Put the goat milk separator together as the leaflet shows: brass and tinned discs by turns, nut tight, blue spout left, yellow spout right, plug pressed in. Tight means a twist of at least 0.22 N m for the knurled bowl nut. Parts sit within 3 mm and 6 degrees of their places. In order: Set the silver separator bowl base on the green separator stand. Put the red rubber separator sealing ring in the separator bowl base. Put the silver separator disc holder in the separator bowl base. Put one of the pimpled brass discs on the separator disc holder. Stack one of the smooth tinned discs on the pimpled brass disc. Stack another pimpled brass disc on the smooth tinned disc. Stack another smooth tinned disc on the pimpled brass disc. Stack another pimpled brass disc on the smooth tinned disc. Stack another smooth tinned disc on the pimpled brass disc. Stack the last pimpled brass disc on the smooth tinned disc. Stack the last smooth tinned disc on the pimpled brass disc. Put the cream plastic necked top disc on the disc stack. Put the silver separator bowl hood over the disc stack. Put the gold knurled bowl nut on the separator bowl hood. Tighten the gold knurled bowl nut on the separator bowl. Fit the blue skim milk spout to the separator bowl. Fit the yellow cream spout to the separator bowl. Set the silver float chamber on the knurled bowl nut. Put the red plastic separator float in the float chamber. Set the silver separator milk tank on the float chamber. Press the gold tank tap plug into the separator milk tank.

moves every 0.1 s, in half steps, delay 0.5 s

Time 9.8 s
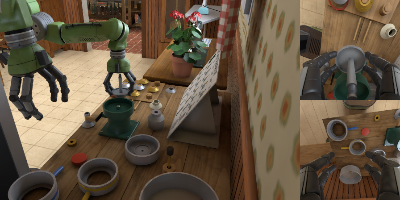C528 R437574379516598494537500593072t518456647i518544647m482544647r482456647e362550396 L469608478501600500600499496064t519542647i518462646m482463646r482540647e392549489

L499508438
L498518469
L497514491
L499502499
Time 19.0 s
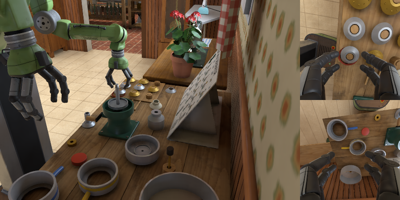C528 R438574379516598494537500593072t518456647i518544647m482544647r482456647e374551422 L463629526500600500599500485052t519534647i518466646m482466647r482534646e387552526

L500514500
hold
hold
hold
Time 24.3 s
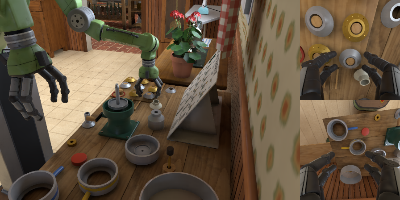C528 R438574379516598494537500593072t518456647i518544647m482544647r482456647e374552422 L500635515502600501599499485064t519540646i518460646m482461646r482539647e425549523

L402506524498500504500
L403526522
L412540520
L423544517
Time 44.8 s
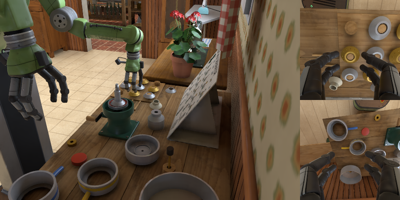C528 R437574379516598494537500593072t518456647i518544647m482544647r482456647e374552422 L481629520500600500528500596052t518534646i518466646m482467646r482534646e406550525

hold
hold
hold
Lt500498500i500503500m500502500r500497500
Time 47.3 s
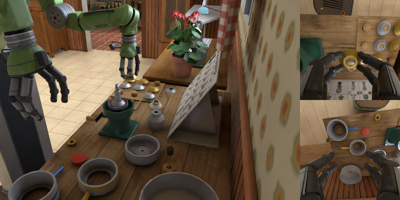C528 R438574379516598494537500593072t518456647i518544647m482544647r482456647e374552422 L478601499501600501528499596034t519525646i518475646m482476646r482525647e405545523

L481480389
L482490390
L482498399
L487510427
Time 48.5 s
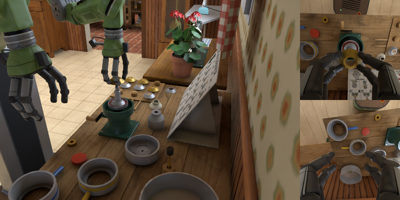C528 R437574379516598494537500593072t518456647i518544647m482544647r482456647e374552422 L471587451499600501528500596034t519525646i518475646m482476646r482526647e418535505

L499556501
L497562503500500500500t500498499m501503499r501493498
L497562503500500500500t500497499i501506498m501504499r501492498
L499558501i501507498m501505499r501491498
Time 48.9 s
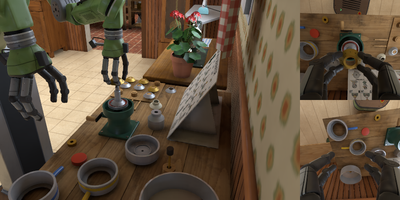C528 R437574379516598494537500593072t518456647i518544647m482544647r482456647e374552422 L471589451499600500528500596034t519525646i518475647m482476646r482526647e417536505

L499542501500500500500i501508498m501506499r501491498
L499524501i501508498m501506499r501492498
L499510501t499498500i501506498m501504499r501493498
Lt499499500i501505498m501502499r501494498
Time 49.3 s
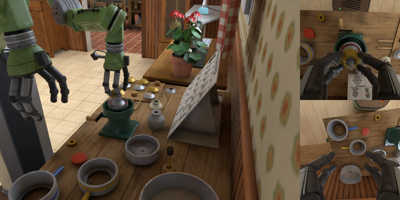C528 R437574379516598494537500593072t518456647i518544647m482544647r482456647e374552422 L471604451498600501528499596034t519525646i518475647m482476646r482526647e417540505

Li501505498m501502499r501494498
Li501504499m501502500
Li501505499m501503500r501494499
hold
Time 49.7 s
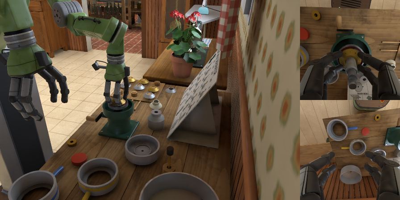C528 R437574378516598494537500593072t518456647i518544647m482544647r482456647e374552422 L471609451498600502528499596034t519525646i518475646m482476646r482526647e418541505

Lt500499500i500503499m500501500r500497499
Lt500500501i500500499m500500499r500500499
Lt500501500i500499500m500499500r500501500
L499498501t500502500i500498500m500498500r500502500
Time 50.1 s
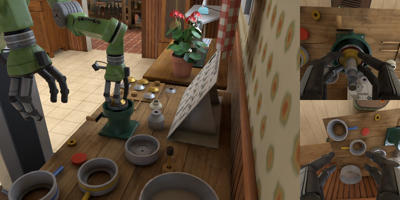C528 R437574379516598494537500593072t518456647i518544647m482544647r482456647e374552422 L471609451499600501528499596034t518525646i518475646m482476646r482526647e418541505

L500484503t500503499i500498500m500497500r500502500
L500462503t500503500i500497500m500496500r500503500e501496499
L499438501t500506500i500493500m500493500r500506500e501492499
L497418503m500494501
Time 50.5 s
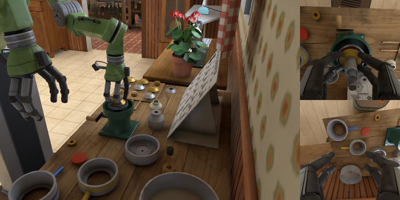C528 R437574379516598494537500593072t518456647i518544647m482544647r482456647e374552422 L471609451499600501528499596035t518525647i518474646m482475646r482527647e418541505

L501408510t500504500m500495501r500504500
L508408520
L518436543
L530484570
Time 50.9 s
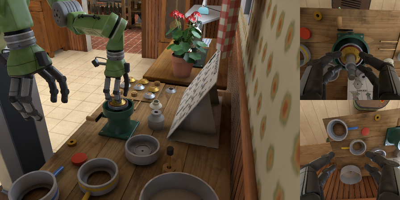C528 R437574378516598494537500593072t518456647i518544647m482544647r482456647e374552422 L471601451499600501528499596043t518529646i518471646m482471646r482530647e417540505

L536526585
L537550586500500500500
L537558583
L536562582
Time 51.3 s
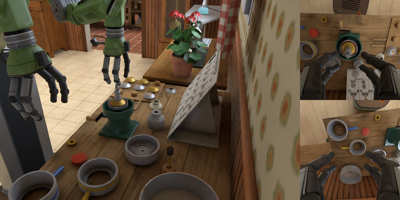C528 R437574378516598494537500593072t518456647i518544647m482544647r482456647e374552422 L473584455499600501528499596051t518533646i518467646m482467647r482533647e418535507

L536562579
L534562580500500497500
L534560580
L536560582
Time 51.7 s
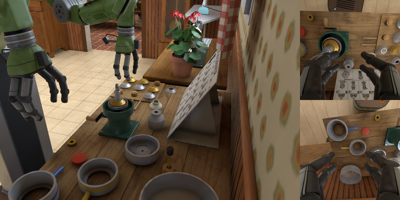C528 R437574379516598494537500593072t518456647i518544647m482544647r482456647e374552422 L482594475498600500528500596051t518533646i518467646m482467647r482533647e417539513

L536562582
L536562582
L536560579
L533556573
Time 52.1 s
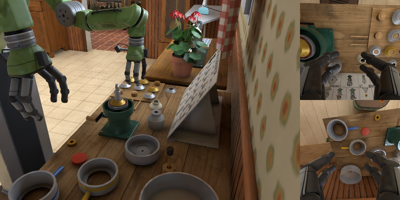C528 R437574379516598494537500593072t518456647i518544647m482544647r482456647e374552422 L489608491498600500528500596051t518533646i518467646m482467647r482533647e418544518

L525550559500500497500
L514542536
L504528516
L501512504502500496500
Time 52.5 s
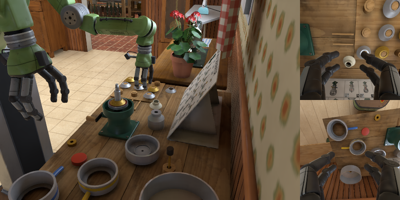C528 R437574379516598494537500593072t518456647i518544647m482544647r482456647e374552422 L497621508498600500528501596051t518533646i518467646m482467647r482533647e422546521

hold
hold
L497498500
L497508500
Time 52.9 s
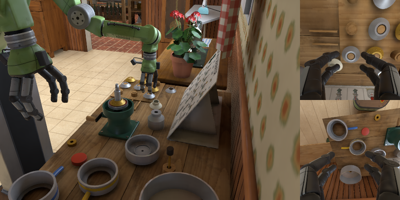C528 R438574379516598494537500593072t518456647i518544647m482544647r482456647e374552422 L500629515499600500528501596051t518533646i518467646m482467647r482533647e426546523

L499524501
L499532501
L497528500
L497518500
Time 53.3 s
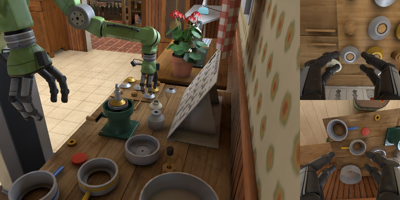C528 R437574379516598494537500593072t518456647i518544647m482544647r482456647e374552422 L500629515500600500528500596051t518533646i518467646m482467647r482533647e426546523

L497508500
hold
hold
hold
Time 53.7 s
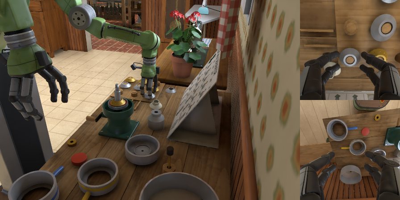C528 R438574379516598494537500593072t518456647i518544647m482544647r482456647e374552422 L500635515500600500528500596051t518533646i518467646m482467647r482533647e428546523

hold
Lt500495501i500505501m500506500r500494500
Lt500490501i500511501m500511500r500489500
Lt500489500i500512500m500512500r500488500
Lt500497499i500505499m500505499r500495499
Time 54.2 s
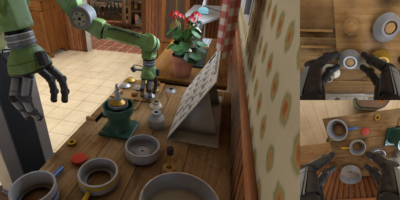C528 R437574379516598494537500593072t518456647i518544647m482544647r482456647e374552422 L500636515500600500528500596051t518533646i518467646m482467647r482533647e428547523

Lt500496498i500507497m500507497r500494498
hold
L499498501t500497499i500504498m500505498
L499492501i500504499
L499476499m500504499
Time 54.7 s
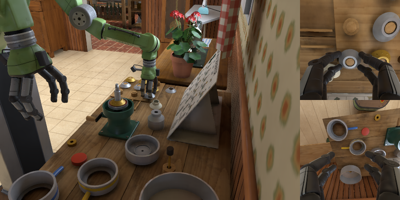C528 R437574379516598494537500593072t518456647i518544647m482544647r482456647e374552422 L500636515500600500528500596036t518526647i518474647m482474647r482525647e428546523

L496452496
L489430483
L480416461r500494498
L475408444
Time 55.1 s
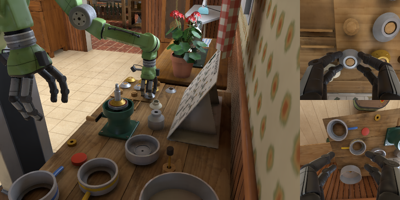C528 R438574379516598494537500593072t518456647i518544647m482544647r482456647e374552422 L500636515500600500528500596034t519525646i518475646m482475646r482526646e428547523

L471408437e481492488
L470410433e486492485
L467412430
L465416428
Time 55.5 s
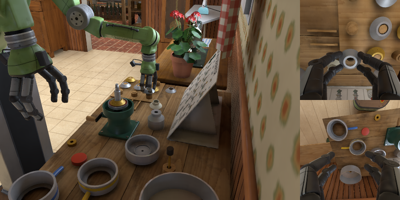C528 R438574379516598494537500593072t518456647i518544647m482544647r482456647e374552422 L499625512501600500528500596034t519525646i518475646m482475646r482525646e422546522

L464420424
L460428417
L456438409
L453454404
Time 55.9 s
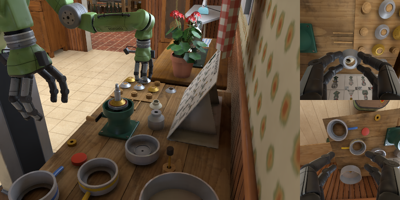C528 R437574379516598494537500593072t518456647i518544647m482544647r482456647e374552422 L493605499501600500528499596034t519525646i518475646m482475646r482525646e417544520

L454472398
L452486397500498503500
L452494399
L460504420
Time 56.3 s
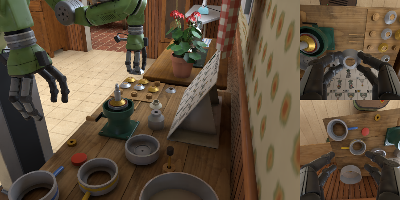C528 R437574379516598494537500593072t518456647i518544647m482544647r482456647e374552422 L485589482501600500528499596034t519525646i518475646m482475646r482525646e416539515

L475516450
L487518477
L495510494
Lt500499500
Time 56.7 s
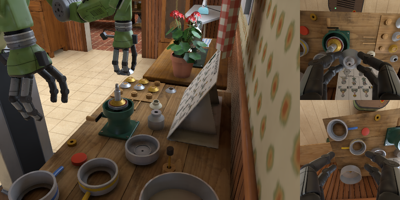C528 R437574379516598494537500593072t518456647i518544647m482544647r482456647e374552422 L475584461500600501528499596034t519525646i518475646m482475646r482525646e417535508

hold
hold
L499498501499500501500
L499502501
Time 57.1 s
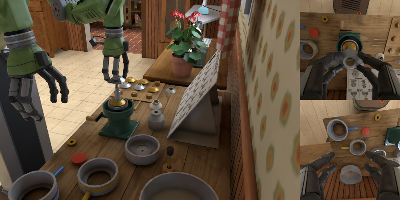C528 R437574378516598494537500593072t518456647i518544647m482544647r482456647e374552422 L471587451500600501528499596034t519525646i518475646m482475646r482525646e418535505

L499520501
L499540501
L497556503501502501500
L497562503
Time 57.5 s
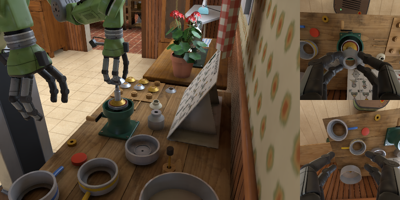C528 R437574379516598494537500593072t518456647i518544647m482544647r482456647e374552422 L471587451500600501528500596034t519525646i518475646m482475646r482525646e418535505

L499560501
L497556503e500520500
L497540503e501516499
L497524503500500500500r500493498e501510499
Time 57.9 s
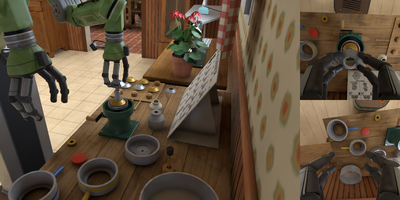C528 R437574379516598494537500593072t518456647i518544647m482544647r482456647e374552422 L471595451498600501528500596034t519525646i518475646m482475646r482525646e418538505

L499508501
hold
hold
hold
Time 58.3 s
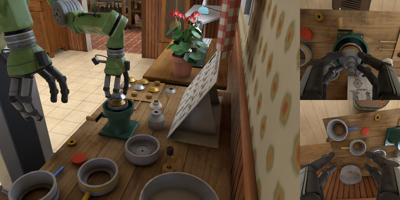C528 R437574378516598494537500593072t518456647i518544647m482544647r482456647e374552422 L471607451498600501528499596034t519525646i518475646m482476646r482526646e418541505

hold
hold
Lm501503500
Li501504499
Li501504499r501493498
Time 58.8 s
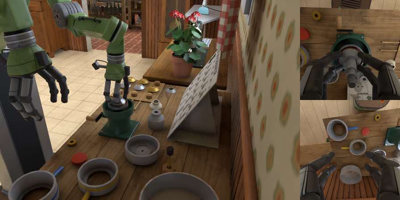C528 R437574379516598494537500593072t518456647i518544647m482544647r482456647e374552422 L471608451498600501528499596034t519525646i518475646m482476646r482526646e418542505

Lr501493498
Lm501504499r501493498
Li500502500m500502500r500497499
Lt500501500i500501500m500500501r500500501
L499496501i500499500m500499500r500501500
Lt500502500i500498500m500498500r500502500
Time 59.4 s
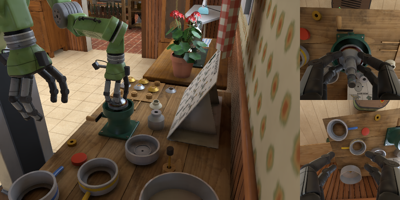C528 R437574378516598494537500593072t518456647i518544647m482544647r482456647e374552422 L471608451498600501528499596034t519525646i518475646m482475646r482525646e418542505

L500484503t500503500i500497500m500497500r500502500
L498460504t500503500i500497500m500496500r500503500
L499434501t500506500i500494500m500493500r500506500
L499414501
L504404510t500504500i500496500r500504500
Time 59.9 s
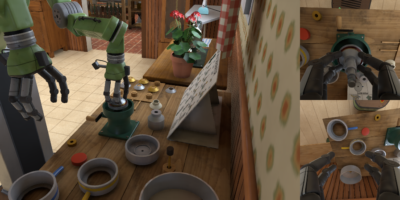C528 R437574378516598494537500593072t518456647i518544647m482544647r482456647e374552422 L471607451498600501528499596037t519526646i518473646m482474646r482527646e418542505

L509408527m500498500r500502500
L521436552
L532482577r500501500
L537524592500500500500
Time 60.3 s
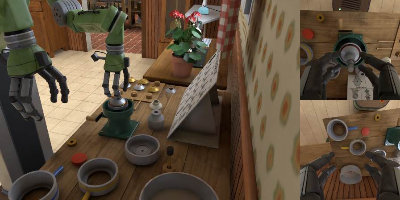C528 R437574379516598494537500593072t518456647i518544647m482544647r482456647e374552422 L471592451498600501528500596049t519532646i518468646m482468646r482532646e418538505

L539546595
L537554595
L537554592e498532527
L535554590
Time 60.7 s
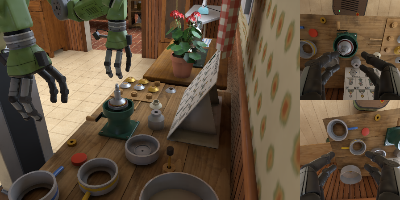C528 R437574378516598494537500593072t518456647i518544647m482544647r482456647e374552422 L476583463498600501528500596051t519533646i518467646m482467646r482533646e418535509

L537554589
L537554592
L537556592500500497500
L535554590
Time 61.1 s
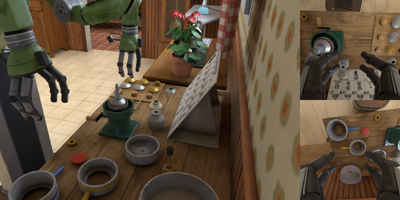C528 R437574379516598494537500593072t518456647i518544647m482544647r482456647e374552422 L483593480498600500528500596051t519533646i518467646m482467646r482534646e417540516

L535554590
L537554592
L538554590
L537554589502500496500
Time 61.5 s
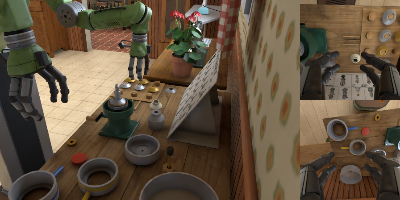C528 R437574379516598494537500593072t518456647i518544647m482544647r482456647e374552422 L491605499498600500528501596051t519533646i518467646m482467646r482534646e418544520

L536552585
L528546567
L517540542
L505528517
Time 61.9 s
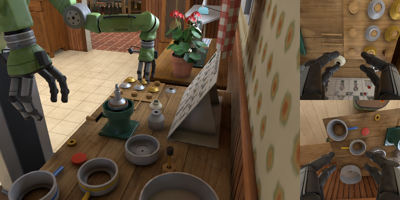C528 R437574379516598494537500593072t518456647i518544647m482544647r482456647e374552422 L499617519498600499528501596051t519533646i518467646m482467646r482534646e424546524

L500512506
hold
hold
hold
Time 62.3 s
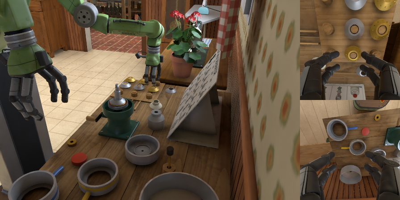C528 R438574379516598494537500593072t518456647i518544647m482544647r482456647e374552422 L505627533499600500528501596051t519533646i518467646m482467646r482534646e431545528

L499498499
hold
L499498496
hold
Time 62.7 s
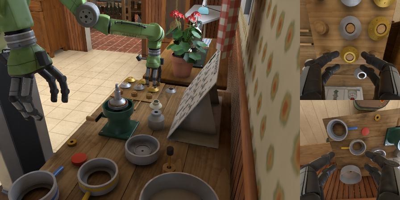C528 R437574379516598494537500593072t518456647i518544647m482544647r482456647e374552422 L505629533500600500528500596051t519533646i518467646m482467646r482534646e432545528

hold
hold
L499516501
L499532501
L497534503
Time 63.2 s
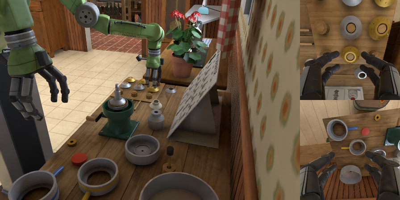C528 R438574379516598494537500593072t518456647i518544647m482544647r482456647e374552422 L506629533500600500528500596051t519533646i518467646m482467646r482534646e431545528

L499524501499500499500
L497512500
hold
hold
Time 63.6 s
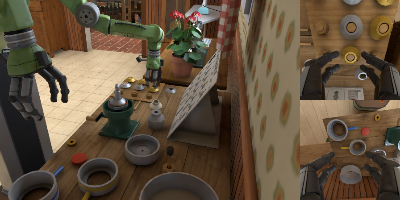C528 R437574379516598494537500593072t518456647i518544647m482544647r482456647e374552422 L505633533499600500528500596051t519533646i518467646m482467646r482534646e433545528

hold
Lt500498500i500502500m500502500r500497500
Lt500493500i500508500m500508500r500492500
Lt500489500i500511500m500512500r500488500
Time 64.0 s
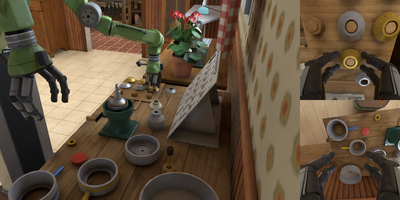C528 R438574379516598494537500593072t518456647i518544647m482544647r482456647e374552422 L506636533500600500528500596051t519533646i518467646m482467646r482534646e434545528

Lt500495501i500504500m500504500r500496500
Lt500499500i500504499m500504499r500495499
Lt500498499i500507498m500505498r500495498
hold
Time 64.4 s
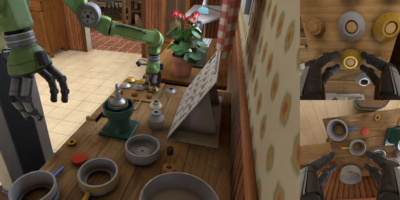C528 R437574379516598494537500593072t518456647i518544647m482544647r482456647e374552422 L505636533500600500528500596046t519531646i518469646m482469646r482531647e434545528

L499496501t500494499i500509499m500508499r500492499
L499488501
L497466497t500496499i500506498m500505499
L495446489t500498499i500505498m500504499r500494498
L483438464r500493498
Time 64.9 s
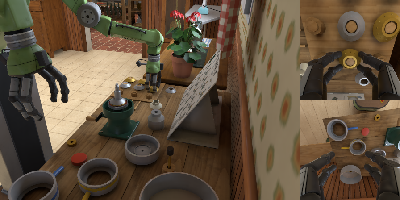C528 R437574379516598494537500593072t518456647i518544647m482544647r482456647e374552422 L505636533500600500528500596036t519526646i518474646m482475646r482525646e434545528

L471438440t499497500i500507499m500505499
L464442421t499496499i500508498m500506498r500491497
L462444412
L460448411
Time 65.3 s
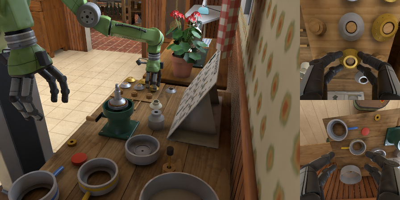C528 R438574379516598494537500593072t518456647i518544647m482544647r482456647e374552422 L505630532500600500528500596033t519524646i518475646m482476646r482526647e431546528

L462450412t500496499
L462450412
L460448411
L460448411e494494481
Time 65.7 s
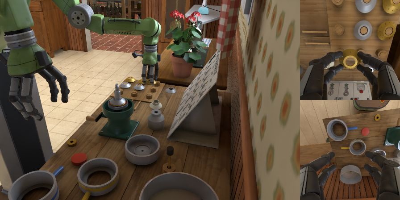C528 R437574379516598494537500593072t518456647i518544647m482544647r482456647e374552422 L500619519501600500528500596033t519524646i518475646m482476646r482525647e422546524

L460448411
L460448411
L459448412498500504500
L462448412
